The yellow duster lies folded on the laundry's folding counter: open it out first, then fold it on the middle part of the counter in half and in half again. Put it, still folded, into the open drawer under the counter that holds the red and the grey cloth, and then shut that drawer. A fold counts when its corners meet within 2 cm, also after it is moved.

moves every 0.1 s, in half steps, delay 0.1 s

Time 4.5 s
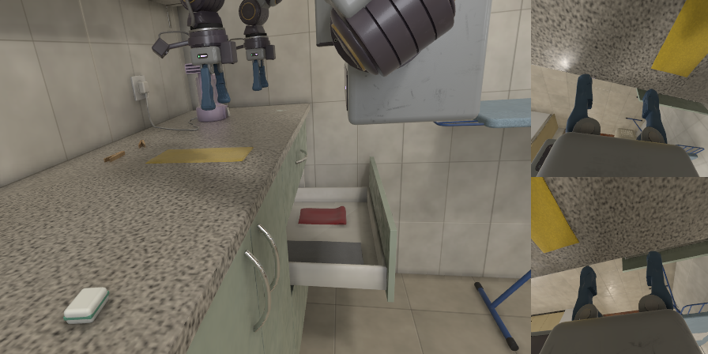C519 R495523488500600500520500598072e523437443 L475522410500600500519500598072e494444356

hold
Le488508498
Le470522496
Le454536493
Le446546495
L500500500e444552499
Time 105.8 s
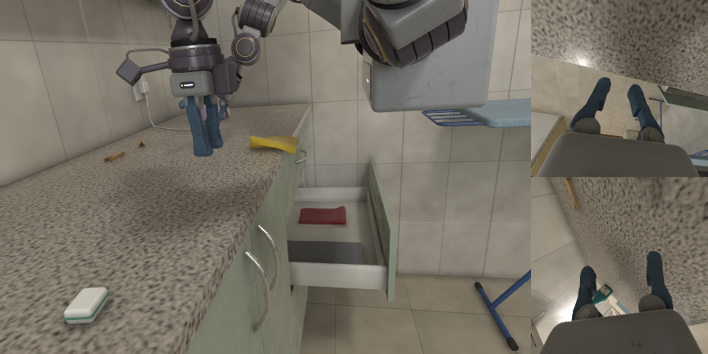C519 R466533448432573490572568510072e527457494 L487531364500600500520500598025e518459320

B444467502
B442465502
B443466501
B445467501
B448469501
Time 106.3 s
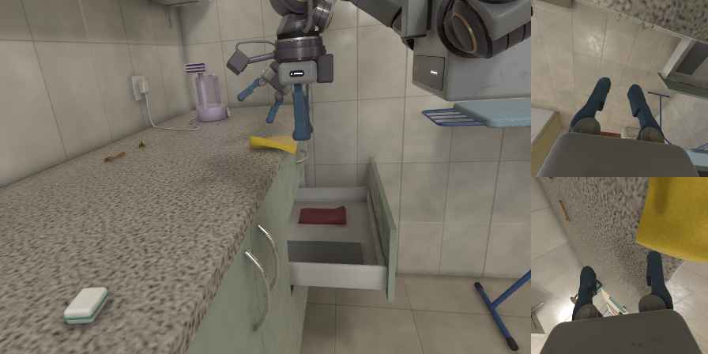C519 R496533458432573490572568510072e561457505 L518531374500600500519500598025e552459331

B453472502
R500500500 B460476501
B468481501
B477486501
B486492500
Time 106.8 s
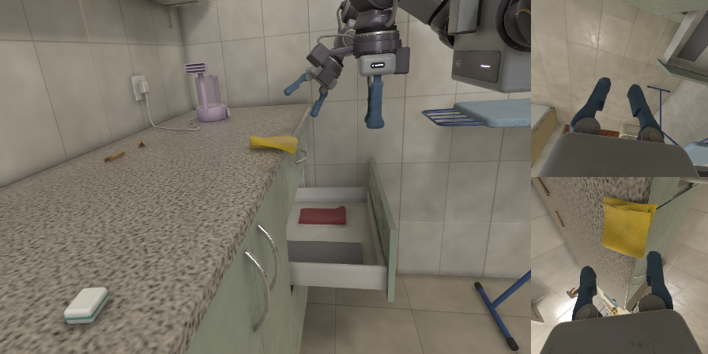C519 R521533466432573490572568511072e582457513 L543531382500600500519500598025e574459339

hold
hold
hold
hold
hold
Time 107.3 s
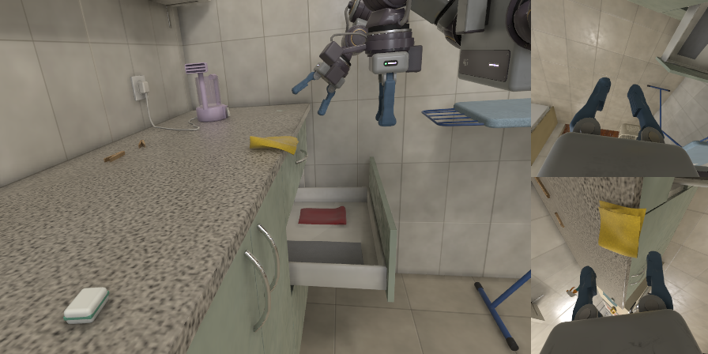C519 R523533467432573490572568511072e584457513 L544531383500600500519500598025e575459339

R498516500498500508500
R496534500498500516500
R494562502496500528500
R492582502496500538500
R492598502493498546500
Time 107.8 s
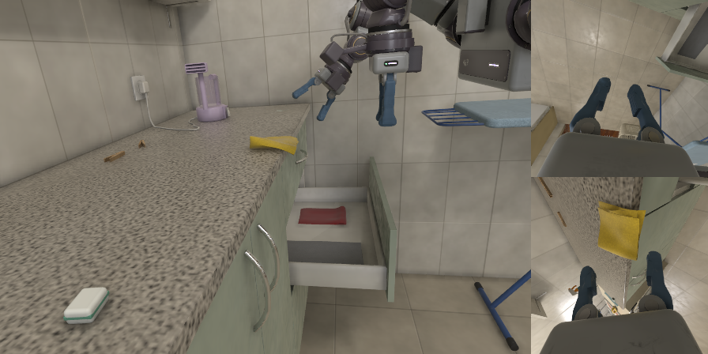C519 R522538467426566489566575510072e580463513 L545531383500600500519500598025e576459339

R492602502493500548500
R484588504493502542500
R470566504496502532500
R448540499498502522500
R434518495
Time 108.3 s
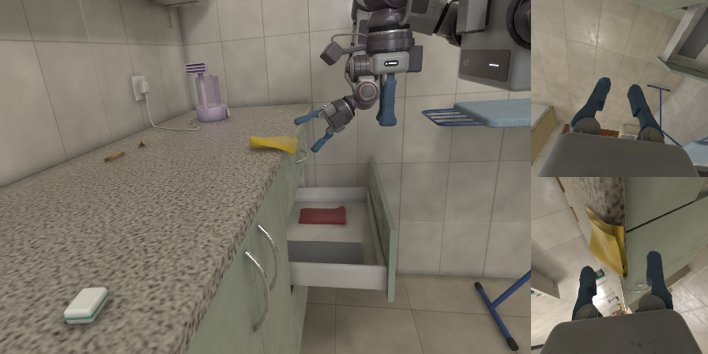C519 R517556467411543487543590506072e571478508 L545531383500600500519500598025e576459339

R438494493
R450474493
R470460496
R484454498
R494466500
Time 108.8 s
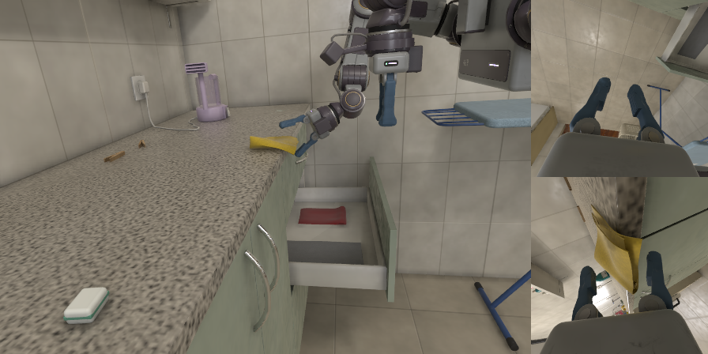C519 R508553466410541487540591506072e571478508 L545531383500600500519500598025e576459339

R498480500
hold
R498496500500500500460
R500500500500500500460
R500500500500500500460
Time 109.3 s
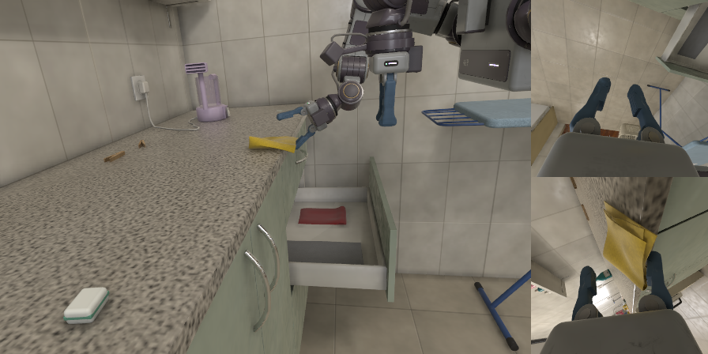C519 R508550466410541487540591506072e572476509 L545531383500600500519500598025e576459339

hold
R500500500500500500460
R500500500500500500460
R500500500500500500460
R500500500500500500460
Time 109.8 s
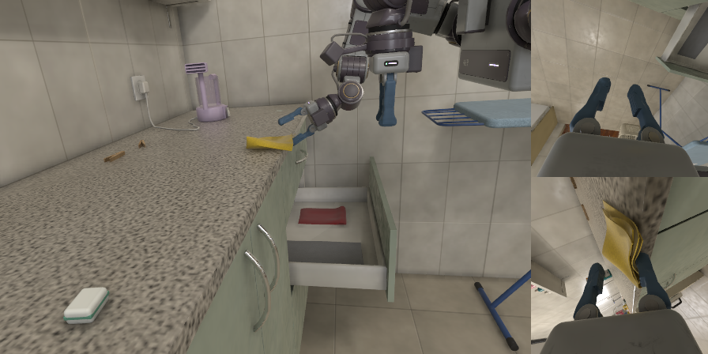C519 R508550466410541487540591506036e572476509 L545531383500600500519500598025e576459339

hold
hold
hold
hold
hold
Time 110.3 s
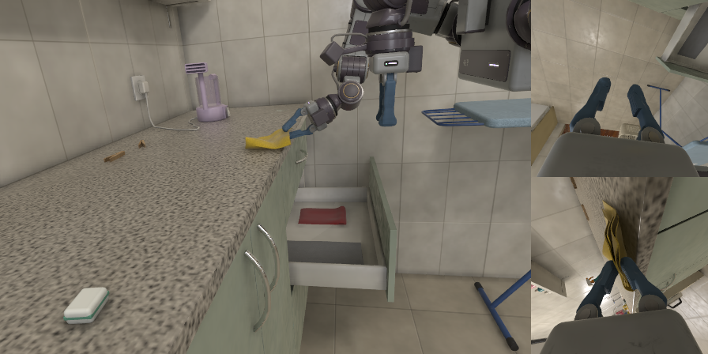C519 R508550466410541487540591506004e572476509 L545531383500600500519500598025e576459339

hold
hold
hold
hold
R496488498500500492500
R492474498502500484500
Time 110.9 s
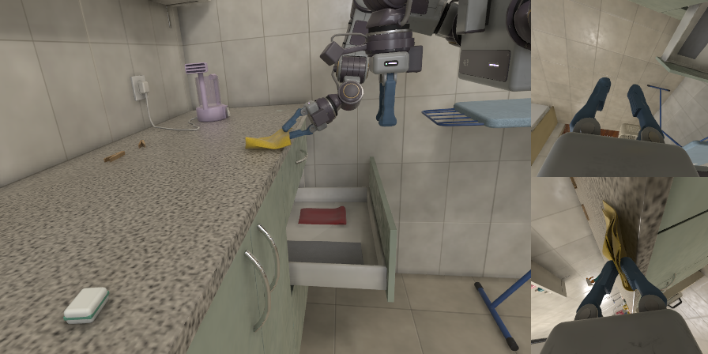C519 R508550466410541487540591506004e572476509 L545531383500600500519500598025e576459339

R484454498504500470500
R482438500506500462500
R484430500509498454500
R490428500511498452500
R500438502515492452500
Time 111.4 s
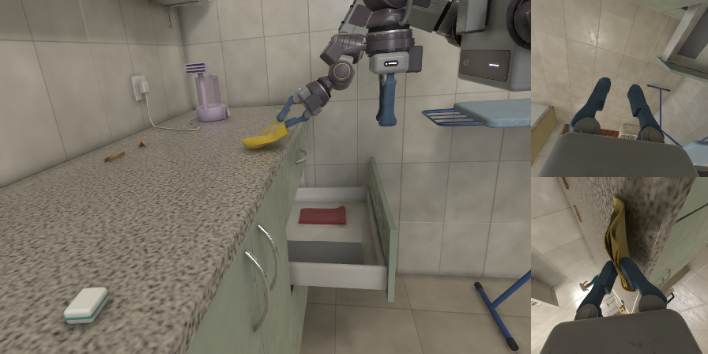C519 R505539465422562488561579511004e576467510 L545531383500600500519500598025e576459339

R506446500517488454500
R512454500519484454500
R514458500521482454500
R520462502521480456500
R526466502521478456500
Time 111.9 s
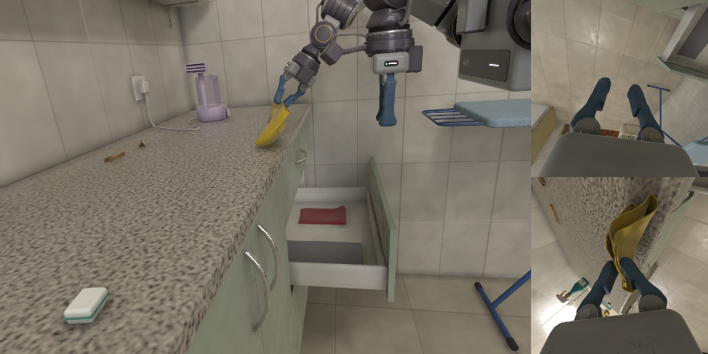C519 R507529466445583490579555526004e579459504 L545531383500600500519500598025e576459339

R534472504521478458500
R540476506518474462500
R546482507516468470500
R552488509514460478500
R560494511514454484500
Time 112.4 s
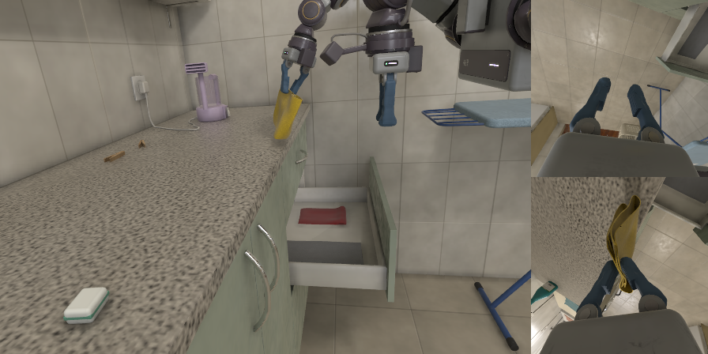C519 R514524467467594493582532547004e581454499 L545531383500600500519500598025e576459339

R566500513512452488500
R572504513510450488500
R576506513510450488500
R578508513510450488500
R578508515510450488500
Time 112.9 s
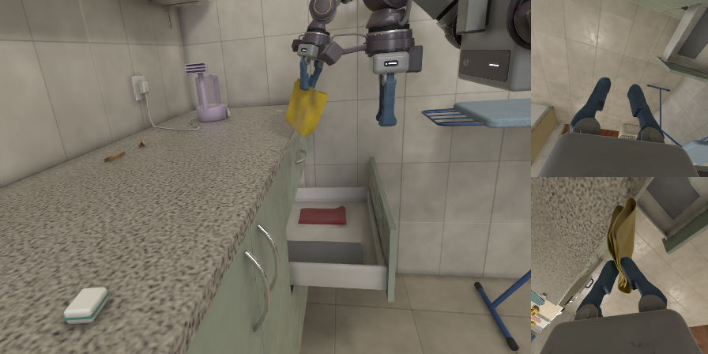C519 R528525469477597491564522574004e587449505 L545531383500600500519500598025e576459339

R578508515510450488500
R578508515510450488500
R578510513512450488500
R578510513512448490500
R578508513510448490500
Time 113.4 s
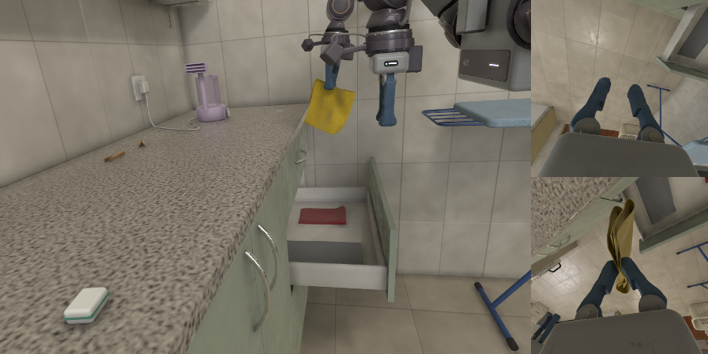C519 R543526472486599493537512592004e594445509 L545531383500600500519500598025e576459339

R578508515510450488500
R578508515510450488500
R578508515510450488500
R578508515510450488500
R572508515510454490500
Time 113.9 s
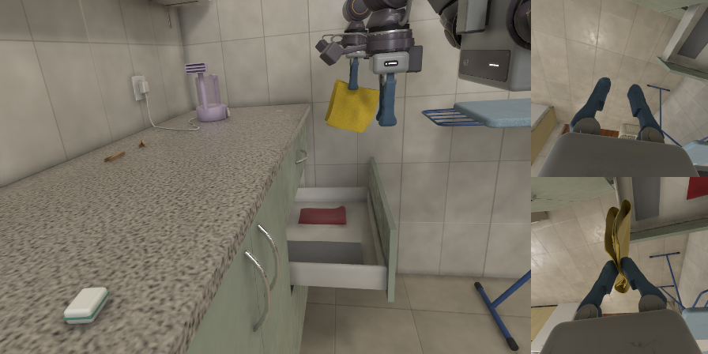C519 R558527475495600496505504600004e600442511 L545531383500600500519500598025e576459339

R560506513508460492500
R546506509506470492500
R530504506
R516502502502490496500
hold
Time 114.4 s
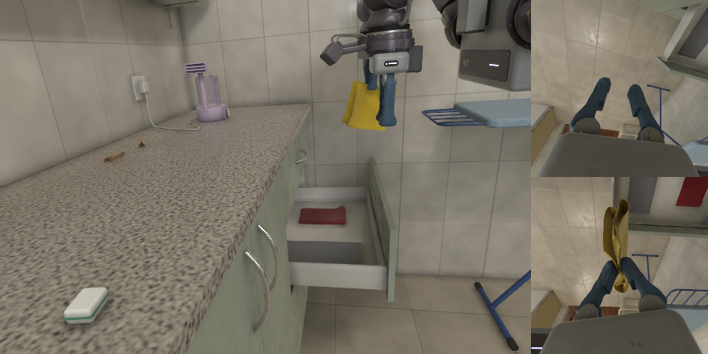C519 R566528476500600500487500599004e604440512 L545531383500600500519500598025e576459339

R502500500
hold
hold
B502497500
B507488500
B514476500
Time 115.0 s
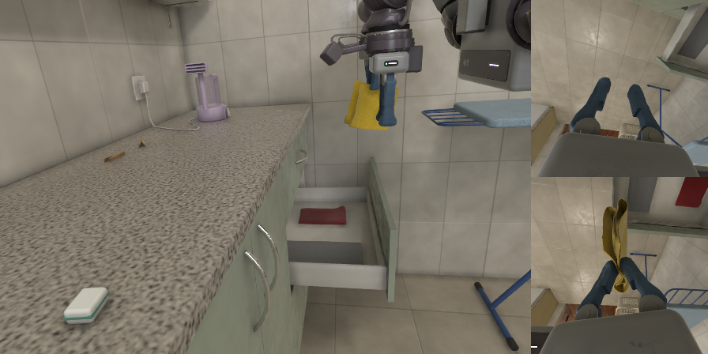C519 R566528478500600500485500599004e603440514 L544531384500600500519500598025e575459341

B520464501
B525455501
B529449501
B530447500
B529449500
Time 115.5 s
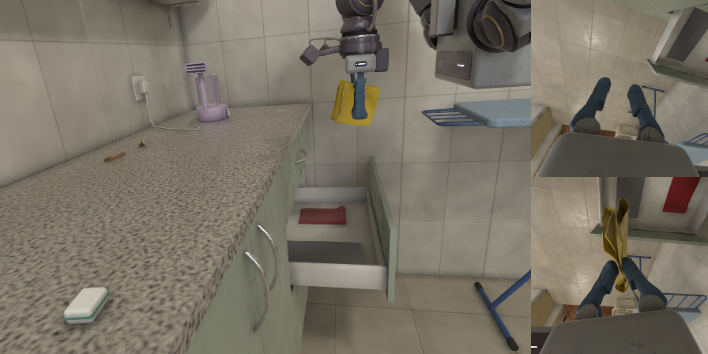C519 R558528501500600500485500599004e595440540 L537531407500600500519500598025e567459367

B525455501
B520464501
B514475501
B507488500
hold
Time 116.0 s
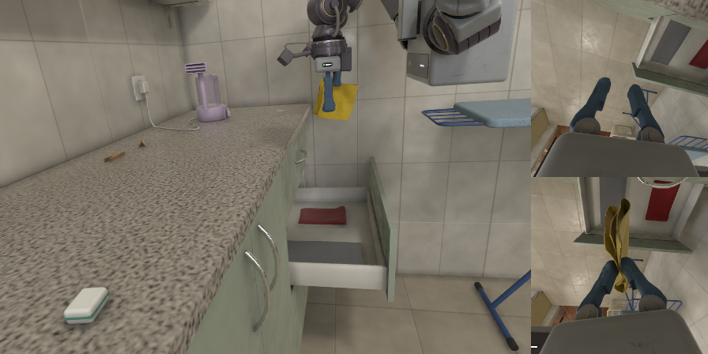C519 R551528524500600500485500599004e588440559 L529531430500600500519500598025e561459386

hold
hold
hold
hold
hold
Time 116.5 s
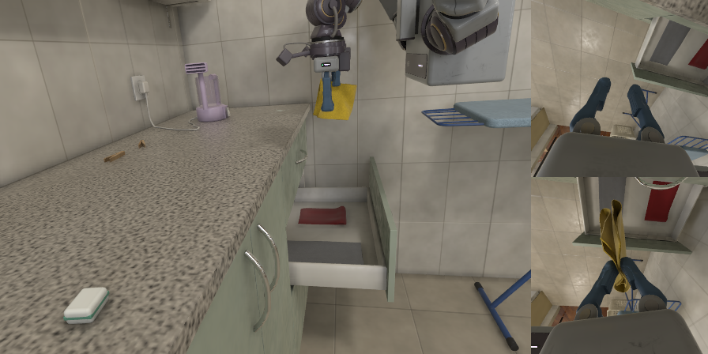C519 R551528523500600500485500599004e588440558 L530531429500600500519500598025e561459385

hold
hold
hold
hold
hold
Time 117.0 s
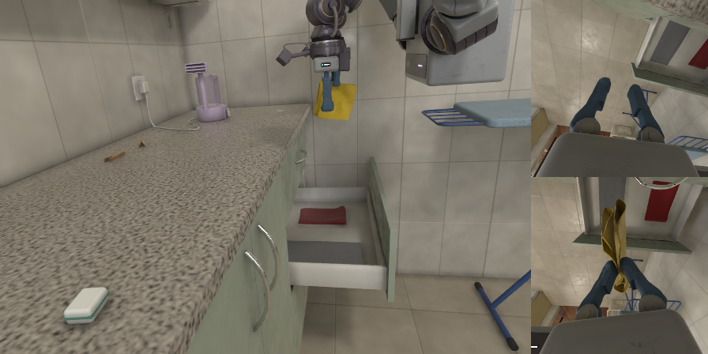C519 R551528523500600500485500599004e588440558 L530531429500600500519500598025e561459385

hold
hold
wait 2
R500502500 L500502500
R500510500e500510500 L500510500e500510500
R500524500e500526500 L500526500e500526500
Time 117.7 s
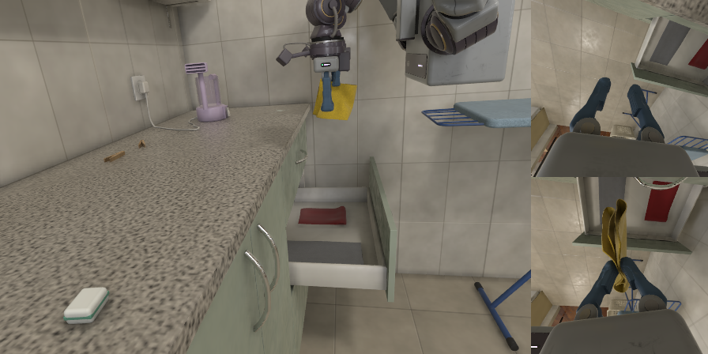C519 R551529523500600500485500599004e588440558 L530531429500600500519500598025e561459385

R500544500e500542500 L500544500e500542500
R500560500e496554500 L500560500e498556500
R500568500e494560498 L500568500e496560500
R500566500e494560500 L500566500e496562500
R500560500e498558500 L500560500e500558500
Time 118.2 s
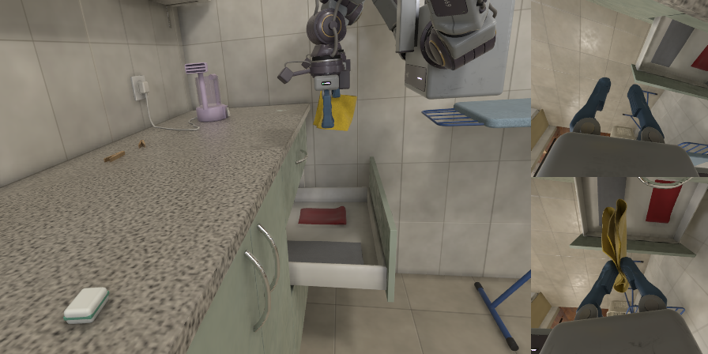C519 R551541523501600500485500599004e587450558 L530543429500600500519500598025e560469386

R500558500e500558500 L500558500e500558500
R500556500e502558500 L500556500e502558500
R500556500e504558500 L500554500e502558500
R500546500e510556502 L500546500e504556500
R500530500 L500530500
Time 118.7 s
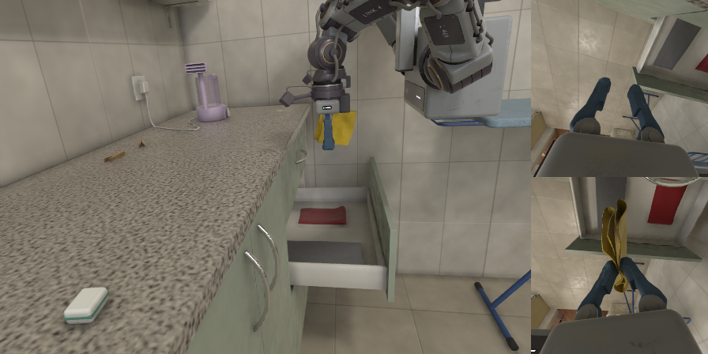C519 R551551523500600500485500599004e588461558 L530553429500600500519500598025e560480385

hold
hold
hold
hold
R500522498 L504510500500500500475
R500548496 L506518502
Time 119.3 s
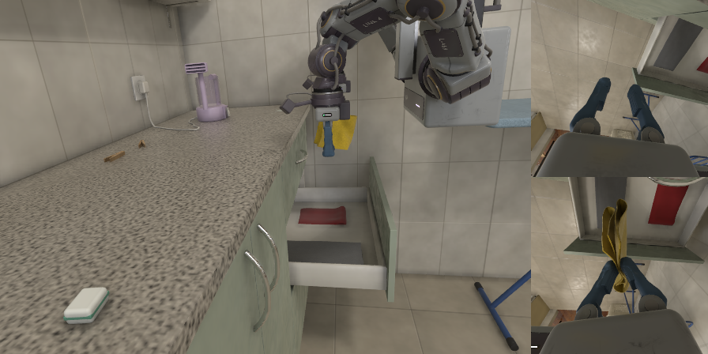C519 R551552523500600500485500599004e588464558 L530555429500600500519500598025e561483385

R500582492 L510530502500500502500
R500610490 L514540504
R500628486 L518550504502500504500
R500638486 L520558506
R500642484 L524566506502500504500
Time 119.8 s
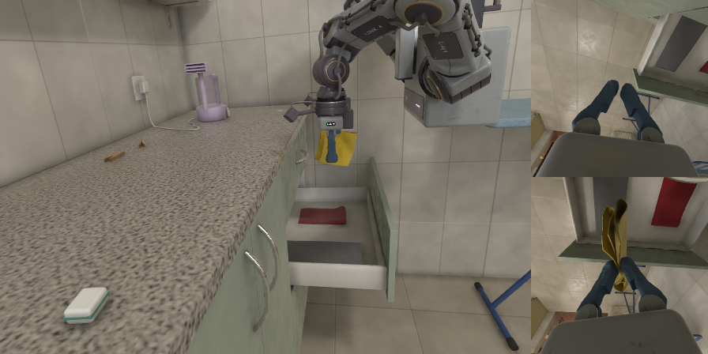C519 R551573521501600500485500599004e573473553 L532563430498600500519500598000e559486385

R502644486 L526570508
R502646486 L526572508502500504500
R502646486 L526572508502502504500
R500646484e436626467 L526572508502502504500
R500646484 L526570508502500504500
